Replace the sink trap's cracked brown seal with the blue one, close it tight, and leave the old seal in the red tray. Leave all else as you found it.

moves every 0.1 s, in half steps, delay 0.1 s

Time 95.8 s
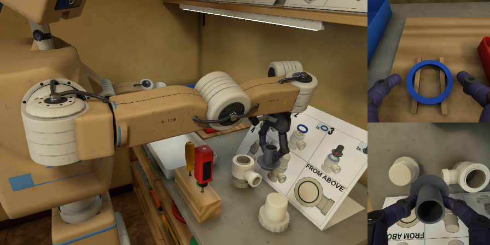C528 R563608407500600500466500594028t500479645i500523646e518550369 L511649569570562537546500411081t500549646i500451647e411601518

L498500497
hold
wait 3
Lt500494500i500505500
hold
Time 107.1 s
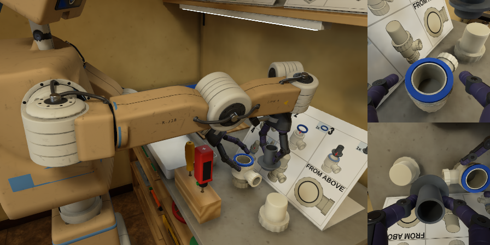C528 R563608407499600500466499594028t500479645i500523646e518550369 L549632433574554460452500412088t500553646i500448647e444600483

L498508504492514486500
L497510502492514486500
L497512500492510486500
L499514498490506485500
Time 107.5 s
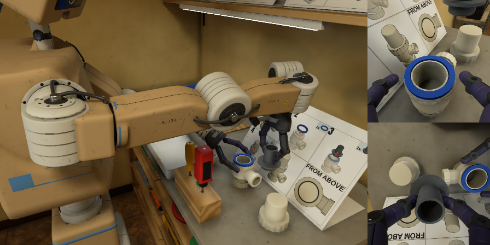C528 R563608407499600500466500594028t500479645i500523646e518550369 L550634433575544450445500417088t500553646i500448647e443601484

L500518497490506485500
L502520499490506485500
L503520498490506485500
L502518499491504487500
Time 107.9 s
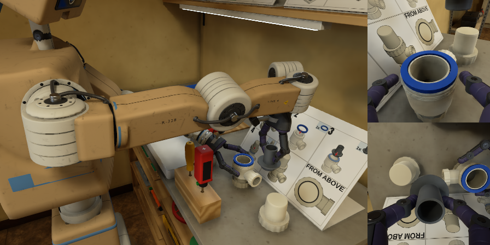C528 R563608407499600500466500594028t500479645i500523646e518550369 L551639433576532444441500419088t500553646i500448647e443601482

L500514500493504490500
L497508500
L497502500498500497500
L496498498499500498500
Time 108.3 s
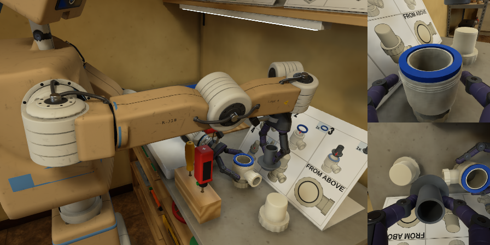C528 R563608407499600500466500594028t500479645i500523646e518550369 L551641433577526442440500420088t500553646i500448647e445599479

L494496499
hold
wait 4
L494494499
hold
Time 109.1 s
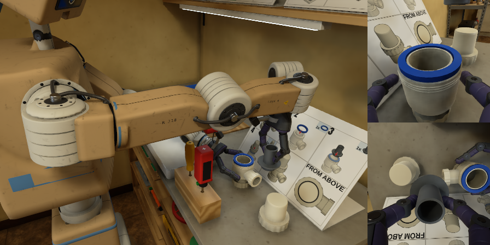C528 R563608407499600500466500594028t500479645i500523646e518550369 L551641432577526442439500420088t500553646i500448647e445600479

hold
hold
L494496499t500494500i500505500
L492496499
Li500505500
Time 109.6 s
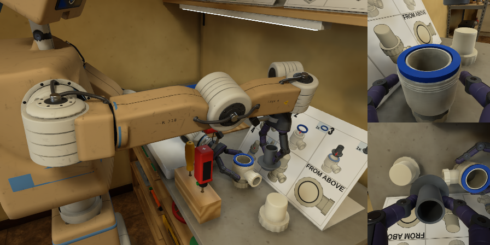C528 R563608407499600500466500594028t500479645i500523646e518550369 L551641432577526442440500420081t500548646i500451647e445600480

Li500505500
Li500505500
Lt500504500i500505500
Li500505500
Li500505500
Li500505500
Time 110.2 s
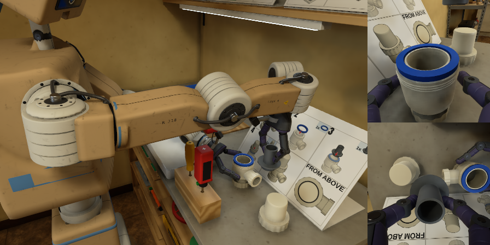C528 R563608407499600500466500594028t500479645i500523646e518550369 L551641432577526442440500420076t500550646i500458647e444600480

Lt500495500
Lt500484499i500518497
Lt500473496i500533491
Lt500468493i500542484
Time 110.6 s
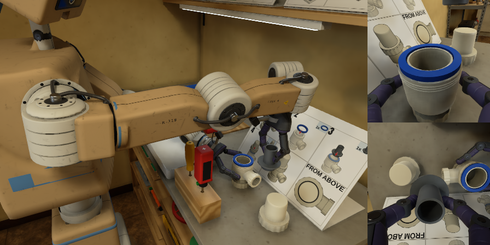C528 R563608407499600500466500594028t500479645i500523646e518550369 L551641432577526442439500420064t500544646i500464646e444600480

hold
Lt500466492i500546482
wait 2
R489496505
R484496516500498500500
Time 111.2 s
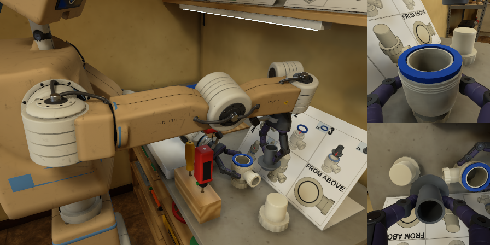C528 R563608407499600500466499594028t500479645i500523646e518550370 L551641432577526442440500420061t500542646i500464646e444600480

R477498526500494500500
R473502531500494500500
R473504534499494498500
R474504536500494497500
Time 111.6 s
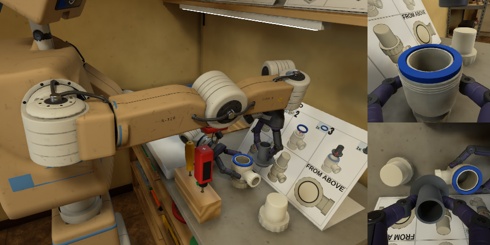C528 R559609414500600500463500593028t500479645i500523646e516550374 L551641432577526442440500420061t500542646i500464646e444600480

R476504535502494499500
R476506532500494500500
R476508532
R476510532502498499500
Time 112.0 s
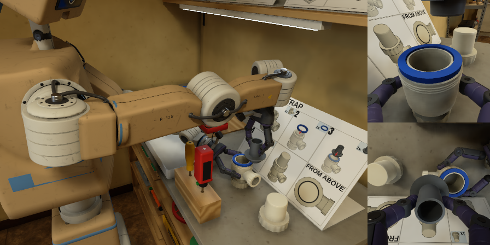C528 R555611421500600500459500591028t500479645i500523646e513552378 L551641432577526442440500420061t500542646i500464646e444600480

R478512531
R479514532
R481514528
R483514524
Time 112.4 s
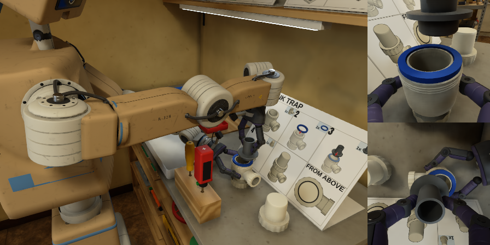C528 R551615428500600500459500591028t500479645i500523646e511556382 L551641432577526442440500420061t500542646i500464646e444600480

R487510516
R491508511
hold
R494498499
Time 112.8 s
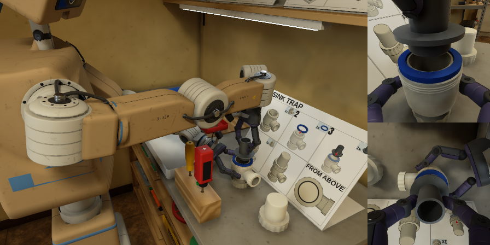C528 R550617432500600501459500591028t500479645i500523646e509557384 L551641432577526442440500420061t500542646i500464646e444600480

hold
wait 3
R494496495
hold
R494496495
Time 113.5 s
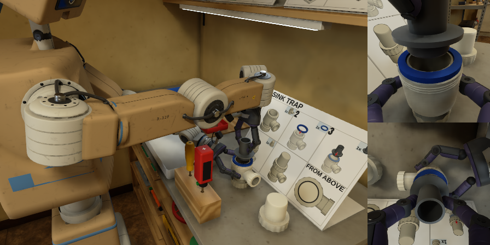C528 R550617432500600501459499591028t500479645i500523646e509557384 L551641432577526442440500420061t500542646i500464646e444600480

hold
hold
R492498499
R489502498
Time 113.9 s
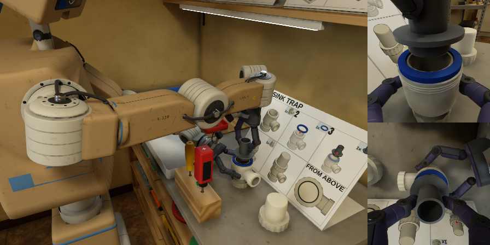C528 R550617432500600501459499591028t500479645i500523646e509557384 L551641432577526442440500420061t500542646i500464646e444600480

R487504499
R490502500
R492500499
R493500497
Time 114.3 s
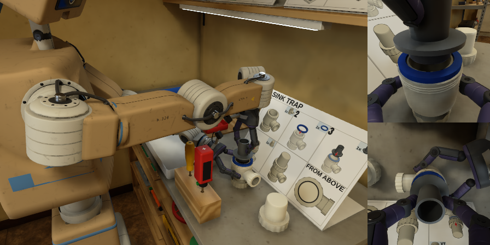C528 R549618432500600501459500591028t500479645i500523646e509558384 L551641432577526442440500420061t500542646i500464646e444600480

hold
R493498497
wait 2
R495498496
hold
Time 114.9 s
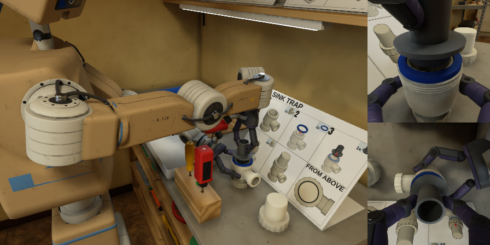C528 R549619432500600501459499591028t500479645i500523646e509558384 L551641432577526442440500420061t500542646i500464646e444600480

R495500496
R495502496
R494506495
R494506495
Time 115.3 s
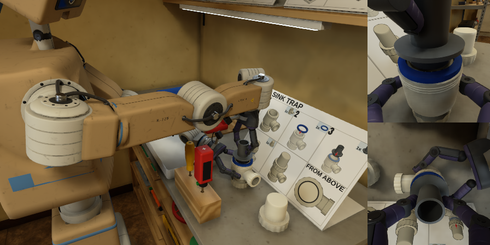C528 R549620432500600501459499591028t500479645i500523646e509559384 L551641432577526442440500420061t500542646i500464646e444600480

R495506496
R495506496
R495506496
R495506496
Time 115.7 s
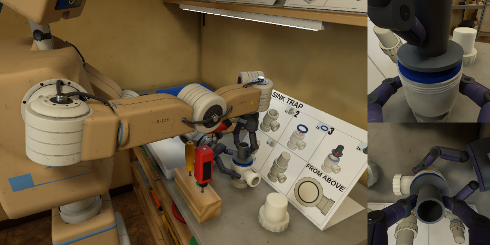C528 R549622432500600501459499591028t500479645i500523646e509561384 L551641432577526442440500420061t500542646i500464646e444600480

R493504497
hold
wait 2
Rt500514495i500476491
Rt500501500i500499500
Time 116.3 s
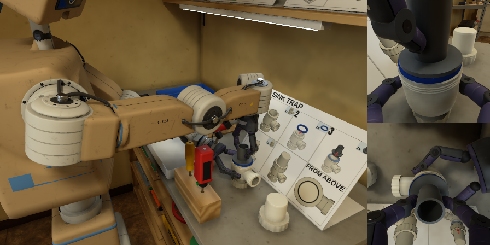C528 R549623432500600501459499591029t500478645i500524646e509561384 L551641432577526442440500420061t500542646i500464646e444600480

Rt500498500i500502500
Rt500496500i500504500
Rt500489500i500510500
R495498496t500486500i500512500
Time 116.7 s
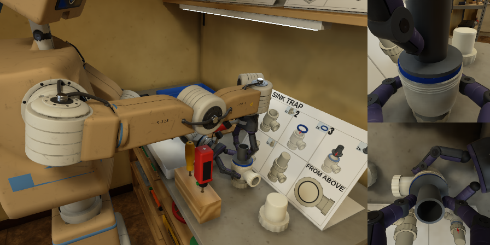C528 R549623432500600501459499591039t500472646i500528646e509561384 L551641432577526442440500420061t500542646i500464646e444600480

Rt500491500i500508500
hold
hold
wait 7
R492480496t500491500i500509500
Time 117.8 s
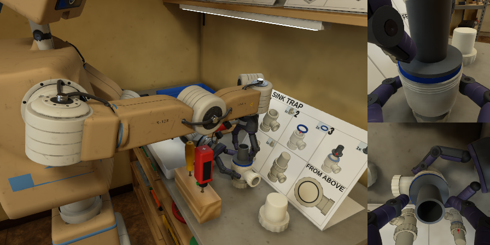C528 R549623432500600501459499591056t500463646i500536646e509561384 L551641432577526442440500420061t500542646i500464646e444600480

R492460496
R492444496
R494438495498498501500
R495450493498490501500
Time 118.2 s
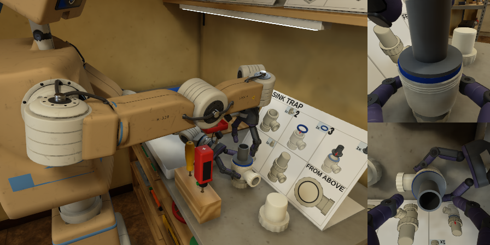C528 R549614432500600501458500591073t500455646i500544646e509555384 L551641432577526442440500420061t500542646i500464646e444600480

R496470491498482501500
R503484480500472500500
R510488469500466500500
R515492460500464500500
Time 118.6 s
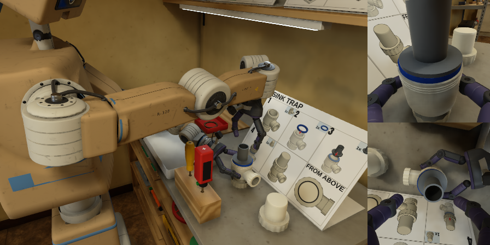C528 R551609429500600500442500582073t500455646i500545646e511551382 L551641432577526442439500420061t500542646i500464646e444600480

R516494454498462501500
R515496455498460501500
R511496460500462500500
R509498461500462500500
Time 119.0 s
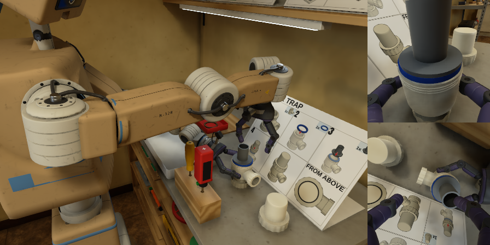C528 R555609420500600500422500563073t500455646i500545646e514550377 L551641432577526442440500420061t500542646i500464646e444600480

R509500461500462500500
R508502463500462500500
R508502463499462498500
R506504464497464500500
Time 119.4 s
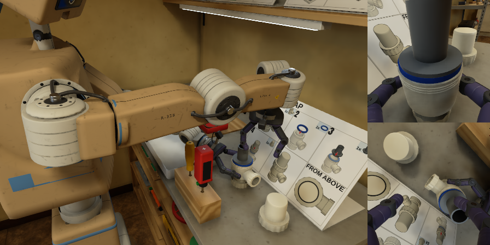C528 R559610413500600500408500538073t500455646i500545646e516549373 L551641432577526442440500420061t500542646i500464646e444600480

R508506463498464501500
R507508465500464500500
R507508465500462500500e507518483
R506508467500462500500
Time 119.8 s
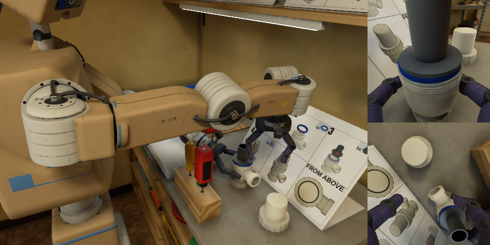C528 R562612406500600500401500512073t500455646i500545646e518551369 L551641432577526442439500420061t500542646i500464646e444600480

R504510468500462500500
R502510469500464500500
R504512468500462500500
R503514466500462500500
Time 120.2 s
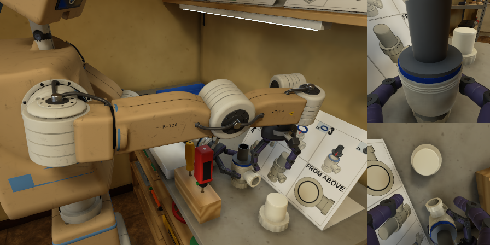C528 R564615399499600500401499484073t500455646i500545646e520553365 L551641432577526442440500420061t500542646i500464646e444600480

R502518469499462498500e505504487
R500518473499466498500e504474492
R500518473500470500500e500464497
R500520473500470500500e500480500
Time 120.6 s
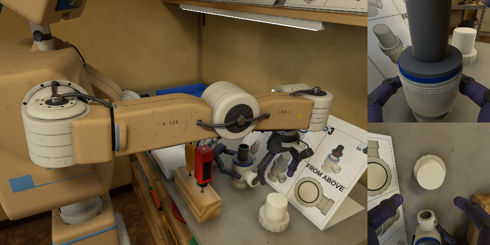C528 R565620393500600499408499460074t500455646i500545646e520549363 L551641432577526442440500420061t500542646i500464646e444600480

R499526474500466500500e499500498
R498530480500466500500e500508500
R495534489502470499500
R492540496502480499500
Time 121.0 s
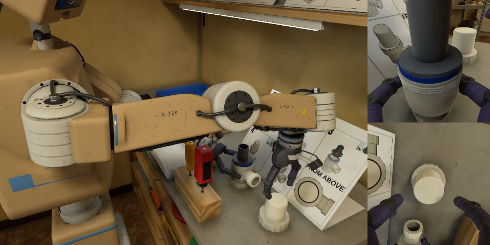C528 R566627389499600499421499439074t500455646i500545646e520551362 L551641432577526442440500420061t500542646i500464646e445600480

R493548497e499550491
R493550497500498500500e499552488
R492548496e495554489
R493540497
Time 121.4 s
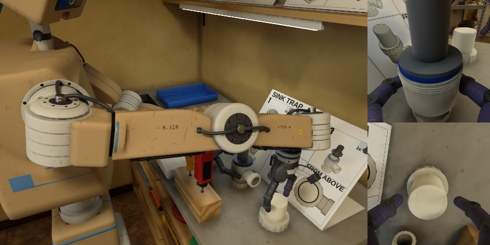C528 R566638389499600499423499436074t500455646i500545646e520562360 L551641432577526442440500420061t500542646i500464646e444600480

R493530497
R494518499
hold
hold
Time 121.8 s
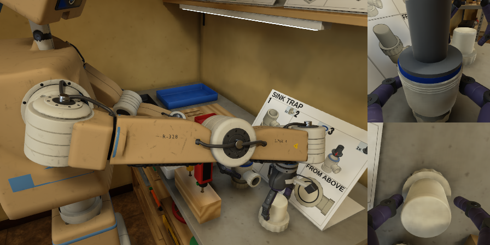C528 R566643388499600499423499436074t500455646i500545646e520566359 L551641432577526442440500420061t500542646i500464646e444600480

R493496500
hold
R494496502t500504500i500495500
R493498505t500510500i500487499
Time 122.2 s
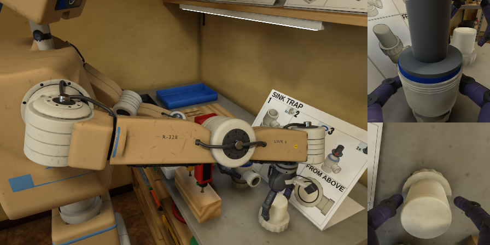C528 R566643388499600499423499436072t500455646i500544646e519566359 L551641432577526442440500420061t500542646i500464646e444600480

R492498506t500505500i500494500
R493498505t500499500i500502500
R495496503i500506501e498506501
Re498506501
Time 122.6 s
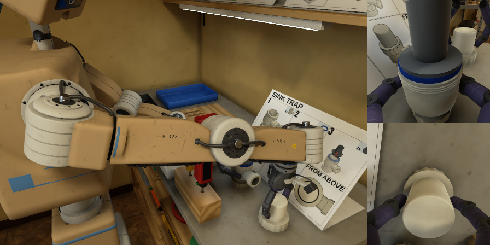C528 R566643390499600499423499436065t500459646i500540646e519566360 L551641432577526442440500420061t500542646i500464646e444600480

R493496500
hold
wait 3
R494494502
hold
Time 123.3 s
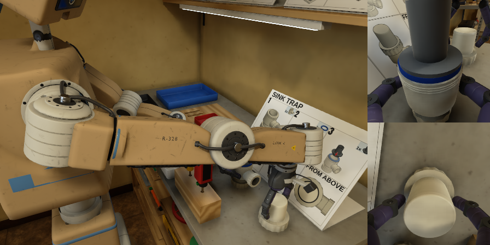C528 R566643390499600500423499436068t500458646i500542647e519567360 L551641432577526442440500420061t500542646i500464646e444601480

hold
R493496500
hold
Rt500505501i500495500
R493496497
Rt500505500i500495500
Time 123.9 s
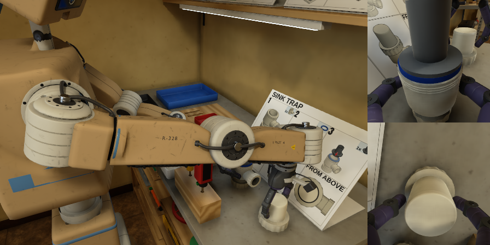C528 R566643390499600500423499436061t500461646i500539647e519567360 L551641432577526442440500420061t500542646i500464646e444601480

R495496496t500505500i500495500
Rt500505500i500495500
Rt500505499i500492499
R493496500t500516496i500475494
Rt500527491i500459485
